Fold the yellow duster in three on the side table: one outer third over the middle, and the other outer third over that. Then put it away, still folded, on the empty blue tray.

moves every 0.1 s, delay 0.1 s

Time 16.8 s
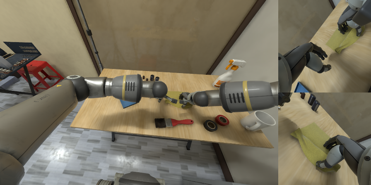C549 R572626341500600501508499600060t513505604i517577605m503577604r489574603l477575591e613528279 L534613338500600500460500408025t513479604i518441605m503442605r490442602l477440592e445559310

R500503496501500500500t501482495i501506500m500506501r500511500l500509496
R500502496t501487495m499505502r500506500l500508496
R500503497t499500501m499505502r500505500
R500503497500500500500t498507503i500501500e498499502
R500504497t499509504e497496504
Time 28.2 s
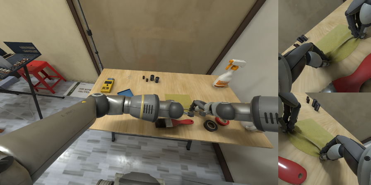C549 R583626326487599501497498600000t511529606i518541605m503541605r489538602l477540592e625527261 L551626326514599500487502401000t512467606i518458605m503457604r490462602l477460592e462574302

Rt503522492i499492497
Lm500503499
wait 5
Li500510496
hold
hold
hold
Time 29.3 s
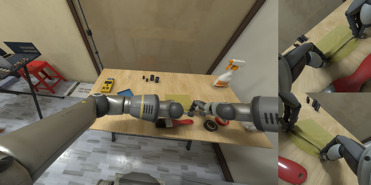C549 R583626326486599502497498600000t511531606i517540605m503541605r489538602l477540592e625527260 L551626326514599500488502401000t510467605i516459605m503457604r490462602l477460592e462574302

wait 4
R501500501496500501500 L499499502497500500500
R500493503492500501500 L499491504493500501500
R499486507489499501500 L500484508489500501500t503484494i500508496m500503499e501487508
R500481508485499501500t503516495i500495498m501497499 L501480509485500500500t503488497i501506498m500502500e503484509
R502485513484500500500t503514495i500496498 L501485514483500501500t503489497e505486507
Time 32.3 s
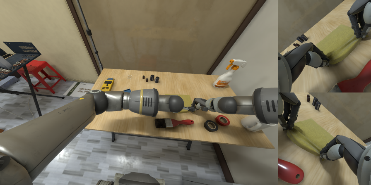C549 R583624326486599498496502600000t512532606i518541605m503542606r489538602l477540592e625525259 L550623327514599498488499401000t511466606i518459605m503457605r490462602l477460592e461572303

Rt502512497
hold
Rm501497499
R500501500
R500501500501500500500
hold
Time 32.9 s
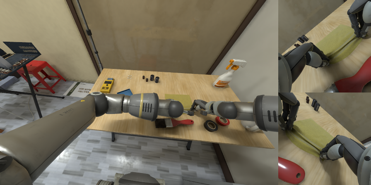C549 R583624326486599501496498600000t511532606i517541605m504542606r489538602l477540592e626527258 L550624326514599500488501401000t511466606i518459605m503457605r490462602l477460592e461573302

L500499501
hold
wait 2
Rt502510497i500498499m500498498r500502500l500502500 Lt502491497i499504498m500501499r499498501l499498500
Rt501501498i500506501m500506499r500506500l498507501 Lt502500499i500496500m500494500r499490501l498493501
Rt501491499i500514501m500514500r498517500l499515501 Lt501510499i500487501m500487500r499483501l498481501
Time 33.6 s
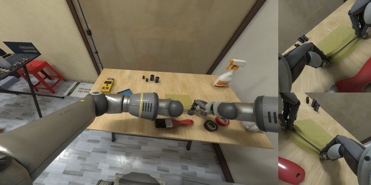C549 R583625326486599501496498600000t511532606i518541605m504542606r489538602l477540592e626527258 L550624327514599500488501401000t511467606i518459605m503457605r490462602l477460592e461573302

Rt501488499i500517501m500512500r499518500l499517500 Lt502512499i500482501m501489500r499484500l499482500
Ri500514500m500511500r500513500l501513499 Lt501512499i499485499m500490500r501490500l501489499
Ri500507499r501507500l501506499 Li500492499r501494499l502496499
Rr501503500l501503499 Lt500503500l501497499
hold
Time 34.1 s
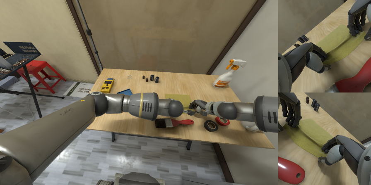C549 R583625326486599501496498600026t512521605i518558606m504558605r489558602l476559592e626527258 L550624327514599500488501401026t513480604i518442605m503442605r489442602l476441592e461573302

Lr500499500l500499500
hold
Lt500499500
hold
R500495501 L500496501
R501487503 L500488503e500491505
R501482511499498499500 L500481511500502501500
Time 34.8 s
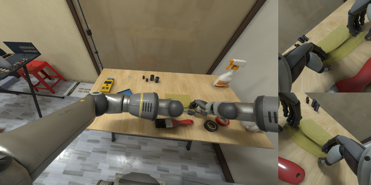C549 R583624326486599501497498600026t512520605i518559605m504559605r489559602l477560591e626526258 L550624327514599500488501401026t513480604i518441605m503441605r489441602l477439592e461573302

R502480523499494497500 L501479524500505504500
R503485533499492495500 L502485534500508505500
R504492537500491494500 L503491539501510506500
R504498539500490494500 L503498540501510506500e511482508
R504502540500490494500 L503502541500509505500
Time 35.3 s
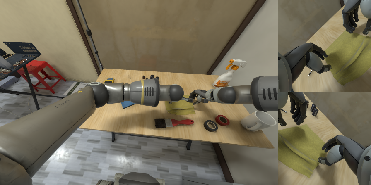C549 R585616339493600499485500599026t512520605i518559605m504559605r489559602l477560591e618515270 L550615341507600499477501403026t513480604i518441605m503441605r489441602l477439592e463564307

R502504535500492495500 L502505536500508505500
R501505525500495497500 L502505525500505503500
R501503515 L501502515501502501500
L500501506
L500500501500500500500
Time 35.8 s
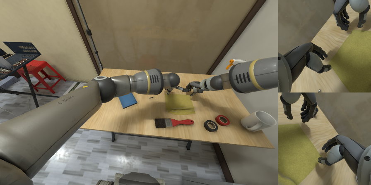C549 R586617355500600499473501596026t512520605i518559605m504559605r489559602l477560591e604513285 L551617357499600499465499406026t513480604i518441605m503441605r489441602l477439592e469559308

hold
R500501500 L500500500
R500505501 L500505501
R501511501500501500500 L501512502500501500500
R502517501 L502517503500502500500
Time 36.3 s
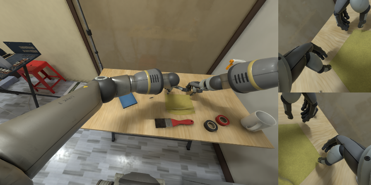C549 R586619356500600499474501596026t512520605i518559605m504559605r489559602l477560591e605516286 L551619358499600499465498406026t513480604i518441605m503441605r489441602l477439592e470560308

R502519501500501500500 L501519502
R501517501 L500517501
R500512501 L500512501
R500508500 L501508500
hold
